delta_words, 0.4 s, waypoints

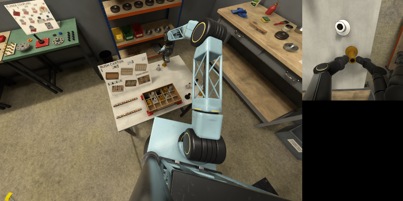R 152 814 871, -2 100 6, -37 -7 93, 18, tips 0 -22 176, 30 123 158, 0 19 178, -30 123 159. Base. Head 13 65. Camera 886, 0 90 43, 100 0 0

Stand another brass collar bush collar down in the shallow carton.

R up 6 tipaway 0 close 14t500512496i500503498m500483494r500503497 B500500500 E497500
